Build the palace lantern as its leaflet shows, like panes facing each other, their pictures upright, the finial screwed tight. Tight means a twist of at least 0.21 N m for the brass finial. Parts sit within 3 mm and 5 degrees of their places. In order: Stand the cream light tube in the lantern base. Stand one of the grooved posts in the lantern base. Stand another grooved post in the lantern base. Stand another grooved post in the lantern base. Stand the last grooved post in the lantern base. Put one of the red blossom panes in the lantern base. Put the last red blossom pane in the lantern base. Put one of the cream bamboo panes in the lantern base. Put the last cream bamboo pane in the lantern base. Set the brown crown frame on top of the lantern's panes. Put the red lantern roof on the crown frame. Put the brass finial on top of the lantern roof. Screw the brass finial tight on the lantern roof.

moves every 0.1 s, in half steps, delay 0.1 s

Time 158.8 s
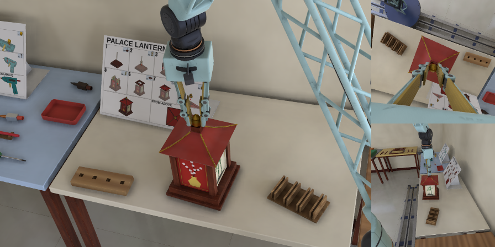C544 R479753519500600500402501521028e520576458

R497500500499584501500
R497500500500584500500
R496500499500584500500
R496500499500582500500
R497500500500584500500
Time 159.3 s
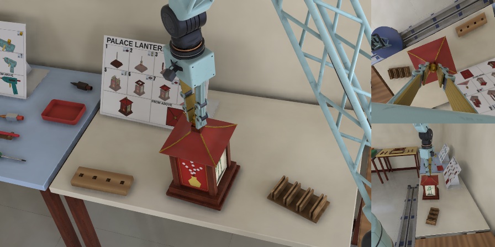C544 R479753519500600500444500583028e520576458

R497500500500584500500
R497500500500584500500
R497500500500584500500
R497500500500584500500
R497500500501584501500
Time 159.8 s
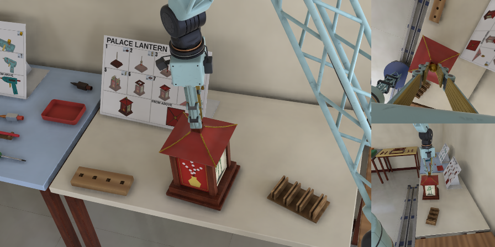C544 R479753519501600500517500598028e520576458

R497500500501584501500
R497500500500584500500
R497500500500584500500
R497500500500582500500
R497500500501582501500
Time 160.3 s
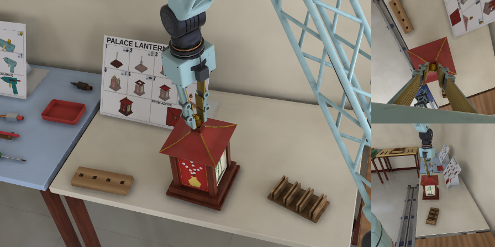C544 R479753519500600500581500559028e520576459

R497500500501584501500
R497502500500584500500
R497502500500584500500
R499502499500584500500
R499502499500584500500
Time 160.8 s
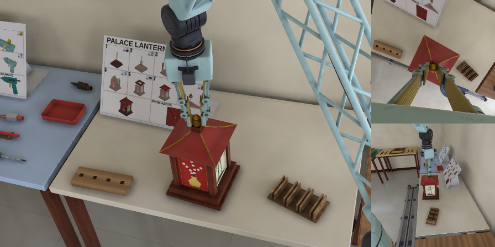C544 R479753519500600500599500487028e520576459

R496502499500584500500
R496502499500584500500
R497502500500584500500
R497502500500584500500
R497500500500584500500
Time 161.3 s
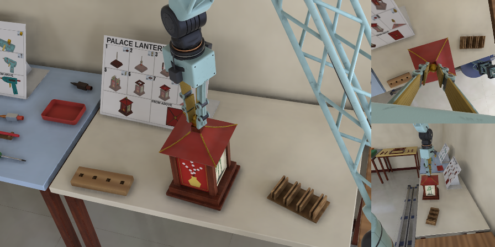C544 R479753519500600500563500422028e520576458

R497500500500584500500
R497500500499584501500
R497500500499584501500
R497500500500584500500
R497500500500584500500
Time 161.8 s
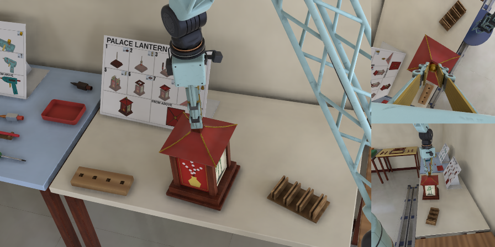C544 R479753519500600500491500400028e520576459

R497500500500582500500
R497500500501584501500
R497500500501572501500
R497500500500540500500
hold
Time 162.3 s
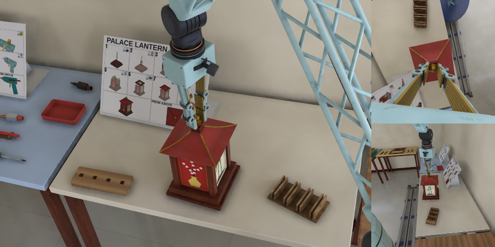C544 R479753519500600500430500429028e520576459

hold
R497500500501502501515
R497500500501502501510
hold
R500500500
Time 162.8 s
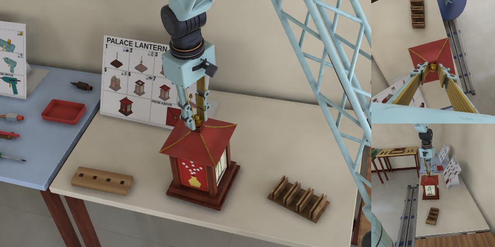C544 R479753519500600500428500430042e520576458

hold
hold
R500500500500498500500
R500500500500472500500
R500500500500440500500
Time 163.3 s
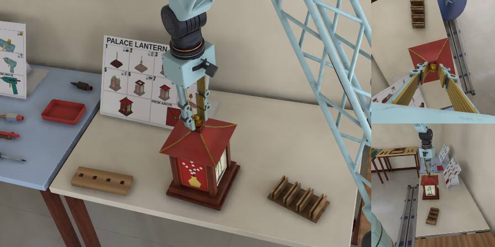C544 R479753519500600500430500429038e520576458

R499500501500422500500
R499500501500418500500
R500500500500418500500
R500500500500418500500
R500500500500418500500
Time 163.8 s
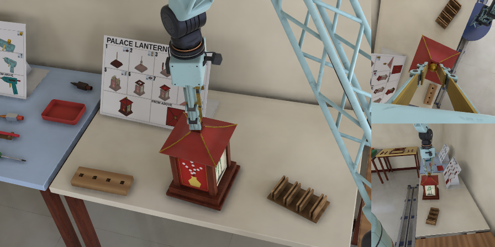C544 R479753519500600500495500400038e520576458

R501500499500420500500
R501502499500420500500
R501500499500418500500
R500500500500418500500
R500500500500420500500
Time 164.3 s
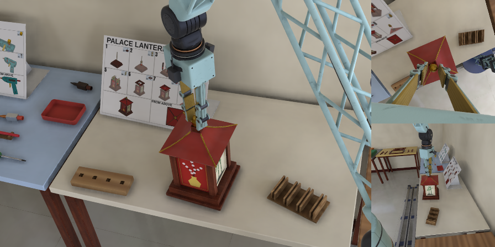C544 R479753519500600500566500425038e520576458

R500500500500420500500
R500500500499418499500
R500500500500418500500
R500500500500418500500
R501500499500420500500
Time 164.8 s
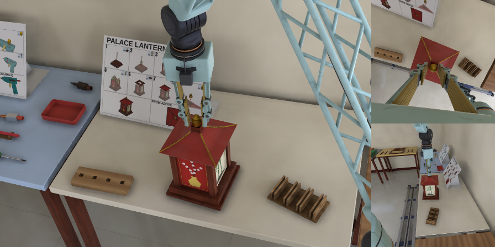C544 R479753519500600500600500491038e520576458

R500500500500420500500
R500500500500418500500
R499500499500418500500
R499500499500418500500
R499500501500420500500
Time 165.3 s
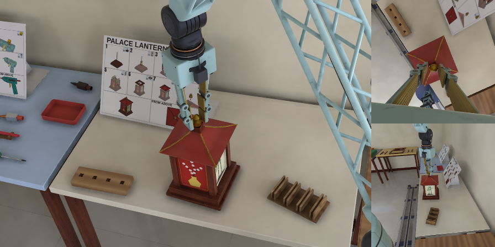C544 R479753519500600500578500562038e520576458

R499500501500420500500
R500500500500418500500
R500500500500418500500
R501500501500420500500
R501500501500420500500
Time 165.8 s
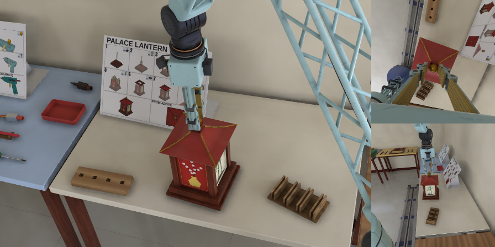C544 R479753519500600500513500599038e520576458

R500500500500418500500
R500500500500418500500
R500500500500418500500
R500500500500420500500
R500500500500420500500
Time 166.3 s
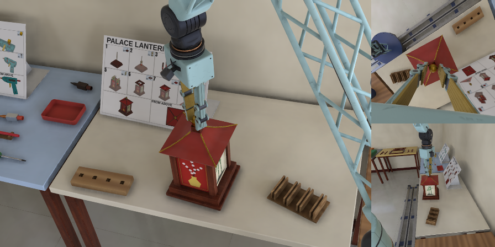C544 R479753519500600500441500581038e520576459

R500500500500418500500
R500500503500418500500
R499500501500418500500
R500500500500420500500
R500500500499420501500
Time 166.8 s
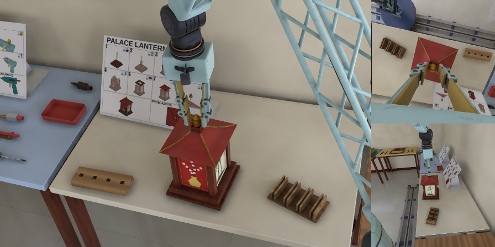C544 R479753519500600500402500517038e520576459

R500500500499426501462
R500500500500456500500
R499500499
hold
hold
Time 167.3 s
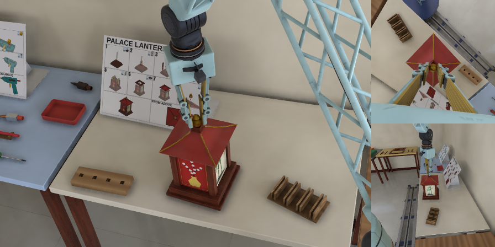C544 R479753519500600500403500475028e520577459

hold
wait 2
R497500500500534500500
R499500499500568500500
R499500499500582500500
R499500499500584500500
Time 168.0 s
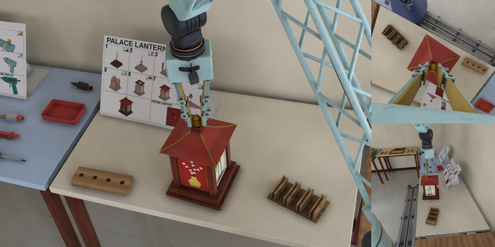C544 R479753519500600499400500506028e520577459

R499500499500584500500
R499500499500584500500
R497500500500584500500
R496500499500584500500
R496500499500584500500
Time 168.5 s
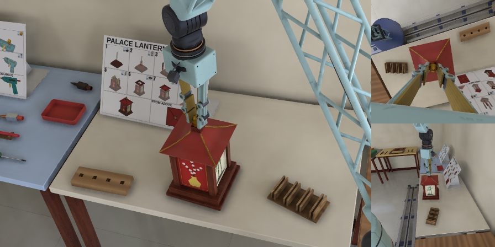C544 R479753519500600499432500574028e520576459

R497498500500584500500
R497498500500584500500
R497498500500584500500
R497498500500584500500
R496498501500584500500
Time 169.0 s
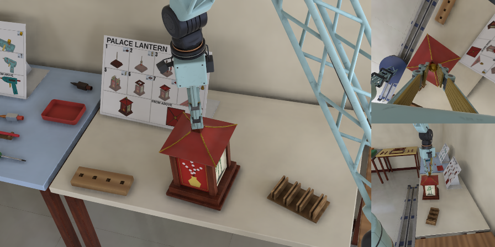C544 R479754519500600500502500600028e520576459

R496498501500584500500
R496498501500584500500
R496500501500584500500
R497500503500584500500
R497500503500584500500
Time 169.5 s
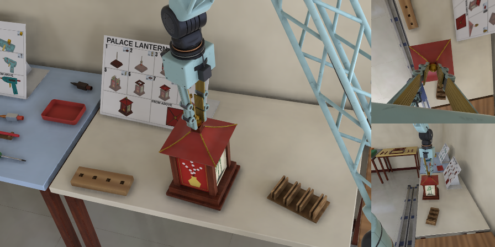C544 R479754519500600500571500571028e520576459

R497500503500584500500
R497500503501584501500
R497500503501584501500
R497500503500584500500
R497498503500584500500
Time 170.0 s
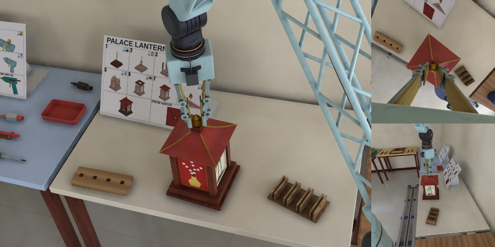C544 R479754519500600500600500502028e520577459

R497498503500586500500
R497498503501584499500
R497498503501584499500
R499498501501584499500
R499498501500584500500
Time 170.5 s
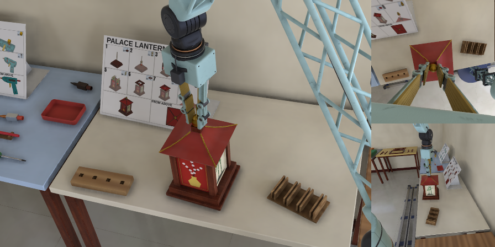C544 R479754519500600500573500432028e520576459

R499498501500584500500
R499498501500582500500
R499498501500582500500
R499498501500582500500
R499498501500584500500
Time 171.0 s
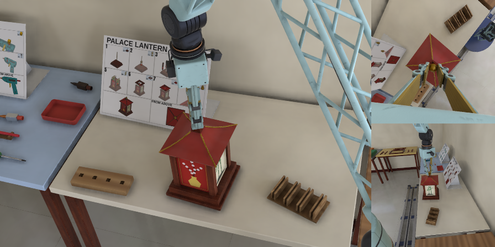C544 R479754519500600500506500400028e520576459

R499500501500584500500
R499500501500582500500
R500500500500582500500
R500500500500570500500
R499500499500538500500
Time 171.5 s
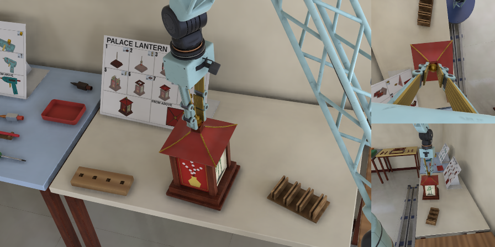C544 R479754519500600500435500424028e520576459

hold
hold
R500500500500500500514
R500500500500500500510
hold
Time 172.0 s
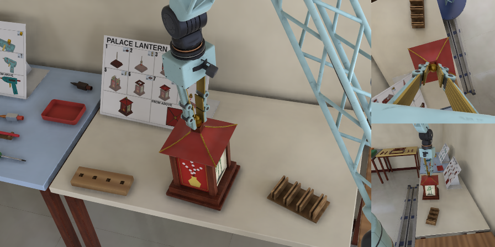C544 R479754519500600500428500431034e520576459

hold
R500500500500498500500
R500500500500474500500
R500500500500440500500
R500500500500422500500
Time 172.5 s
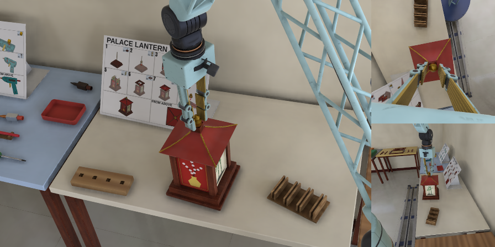C544 R479754519500600500438500422038e520576459

R500500500500420500500
R499500501500420500500
R497500500500420500500
R499500499500420500500
R501500499500420500500
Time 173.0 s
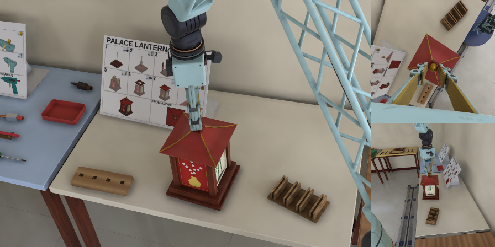C544 R479754519500600500509500400038e520577459

R500498500500420500500
R500498500500420500500
R500500500500420500500
R501500501500418500500
R500500500500420500500
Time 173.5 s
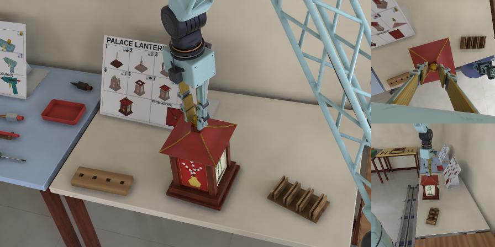C544 R479754519500600500575500433038e520576459

R500500500500420500500
R500500500500420500500
R500500500500420500500
R501500499500420500500
R501500499500418500500
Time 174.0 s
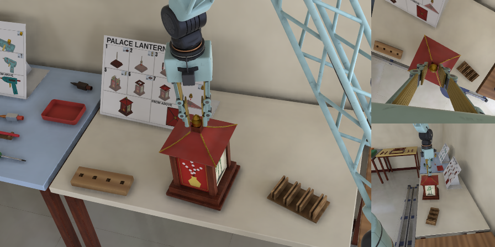C544 R479753519500600500600500503038e520576459

R500502500500420500500
R500500500500420500500
R500500500500426500462
R500498500500454500500
R500500500500484500500
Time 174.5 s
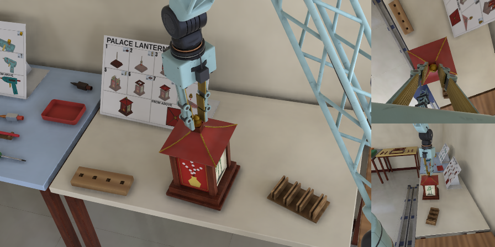C544 R479754519500600500574500567031e520576459

hold
hold
hold
R499500499500534500500
R499500499500568500500
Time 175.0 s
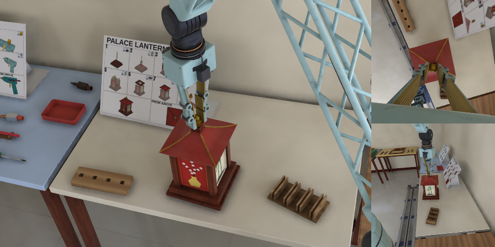C544 R479754519500600500574500568028e520576459

R499500499500582500500
R499500499500582500500
R499500499500582500500
R497500497500582500500
R497500497500582500500
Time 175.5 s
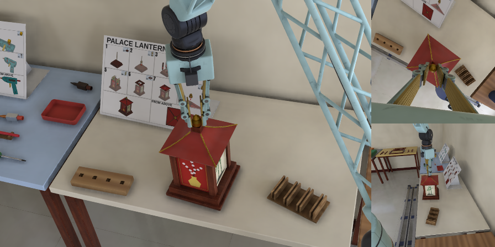C544 R479754519500600500600500500028e520576459

R499500499500584500500
R497500500500584500500
R497500500499582501500
R497500500499582501500
R496500501500582500500
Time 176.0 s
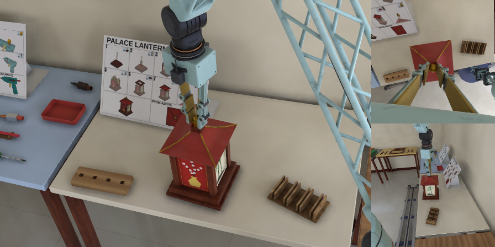C544 R479754519500600500572500431028e520576459

R494500500500582500500
R494500500500582500500
R497500500499582501500
R497500500499582501500
R497500500499584501500
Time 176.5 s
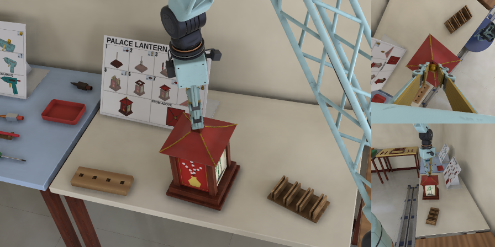C544 R479754519501600500506500400028e520577459

R496500501500584500500
R496500501500584500500
R496500501500584500500
R497500500500560503500
R499500501501530501500
